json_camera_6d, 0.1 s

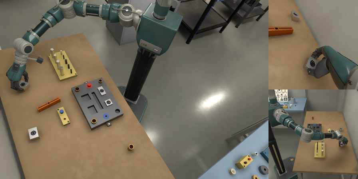R -624 -28 1018, -21 54 81, -34 74 -58, 38, tips 15 20 124, 24 73 125, 6 73 125, -10 40 63, -21 39 57. Base. Camera 980, 21 -54 -81
{"arm": {"position": [-0.624, -0.028, 1.018], "rotation": [0.917, 0.397, -0.028, -0.338, 0.741, -0.581], "gripper": 0.038, "thumb": [0.015, 0.020, 0.124], "index": [0.024, 0.073, 0.125], "middle": [0.006, 0.073, 0.125], "ring": [-0.010, 0.040, 0.063], "little": [-0.021, 0.039, 0.057]}, "base": [0.000, 0.000, 0.000]}

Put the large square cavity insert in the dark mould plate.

{"arm": {"position": [-0.624, -0.029, 1.017], "rotation": [0.917, 0.397, -0.028, -0.338, 0.740, -0.581], "gripper": 0.023, "thumb": [0.018, 0.048, 0.116], "index": [0.023, 0.057, 0.122], "middle": [0.006, 0.059, 0.121], "ring": [-0.010, 0.040, 0.060], "little": [-0.020, 0.040, 0.055]}, "base": [0.000, 0.000, 0.000]}
